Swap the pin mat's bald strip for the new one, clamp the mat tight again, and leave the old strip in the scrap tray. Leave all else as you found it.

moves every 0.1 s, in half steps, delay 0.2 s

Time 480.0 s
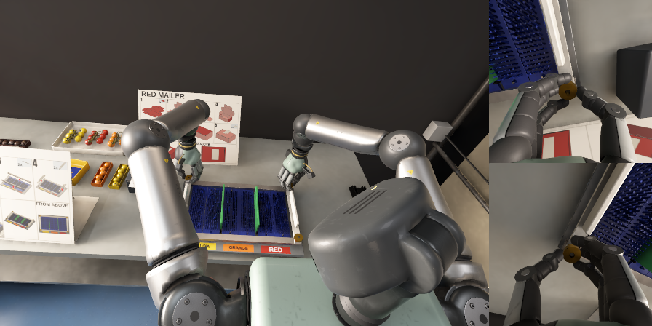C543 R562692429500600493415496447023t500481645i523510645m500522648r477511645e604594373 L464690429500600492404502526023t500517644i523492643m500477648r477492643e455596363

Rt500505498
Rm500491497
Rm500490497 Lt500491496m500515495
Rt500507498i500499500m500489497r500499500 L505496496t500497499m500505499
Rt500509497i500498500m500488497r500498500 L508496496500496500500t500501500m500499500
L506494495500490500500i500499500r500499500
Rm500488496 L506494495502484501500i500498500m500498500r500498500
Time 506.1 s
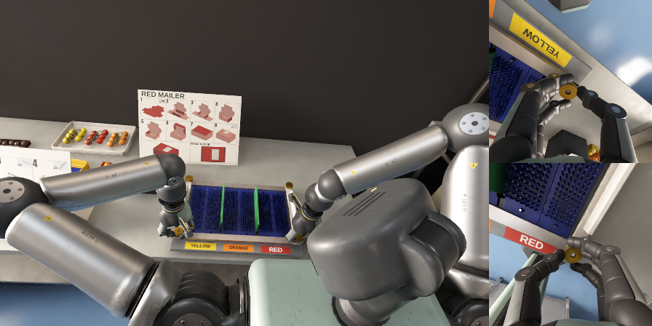C543 R561691370500600508585496552022t500484643i523501640m500524647r477503641e615564355 L465690369500600508415505448023t500517644i523498641m500476648r477498641e413598317

R511502496500562507500t500523487i500500501m500464486r500499500 L505494504501560506500t500473485i500500501r500500501
R511504496500568507500t500518490i500501501m500471490r500500501e507512508 L506494505500568507500t500474486i500499501r500499501
R510504493499568504500t500516492i500503502m500473491r500502501e500510507 L508494503500568507500t500476488i500498502m500533488r500498502
R509506492499570504500t500514493i500504502m500475492r500503502e500512510 L509494502501570506500t500478489i500497502m500531489r500497502
R509506492498570506500t500512494i500504502m500476492r500504502e501512511 L507494500501570506500t500479489m500530489
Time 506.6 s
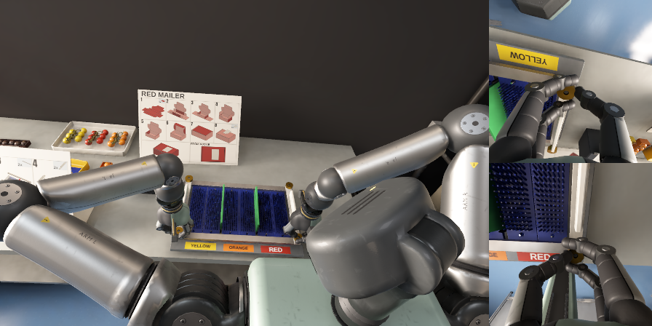C543 R561690371499600509599500514014t500494639i523497639m500526648r477498639e617565356 L464690370501600508401502486022t500514643i523503639m500475648r477503639e413598317

R507506490498568506500t500510496i500504502m500477494r500505503 L507496500501570506500t500480490i500497501m500528490r500497501e500510507
R506506489498568506500t500508497i500504502m500479494r500506503 L507496500500570507500t500481491i500497501m500527490r500497501
R504506491498568506500t500507497 L508496499501570506500t500482492i500497501m500526491r500497501
R503506490498570506500t500506497i500503501m500481495r500507503 L508496499501570506500
R503506490498570506500t500504498i500503501m500483495r500507503 L507496498501570506500
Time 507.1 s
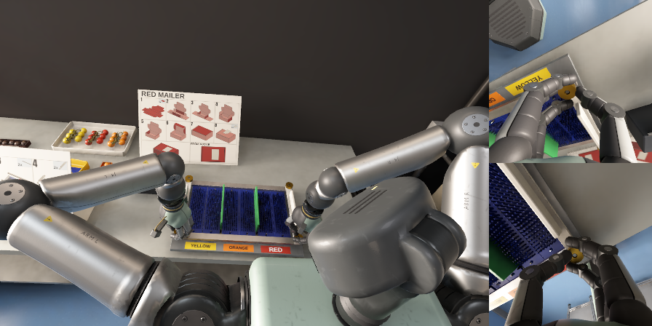C543 R562690372500600510584506445015t500493640i523502642m500526649r477499640e619567357 L465690371500600508416496554022t500515644i523499641m500476648r477499641e413599317

R500506490500568507500t500504499m500484496r500508504e501514508 L507496498501570506500e505490506
R499506492500568507500i500502501r500507503e501512508 L507496498501570506500
R499506492498568509500t500506498r500506503 L507496498501570506500
R498508493498570509500 L507498498501570506500
R501508496500568507500i500499500m500484496e502514511 L505498496501568506500
